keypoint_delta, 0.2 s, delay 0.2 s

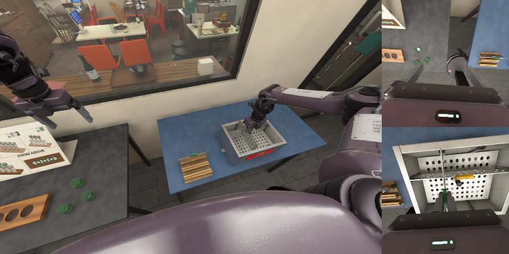R 355 641 449, 0 100 0, 96 0 29, 8. L -431 357 288, 0 100 0, 97 0 24, 110. Base. Camera 839, 0 80 60, 100 0 0

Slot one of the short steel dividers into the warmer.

R501519501507499502493499497 L500500500499500500499500500 B500500500
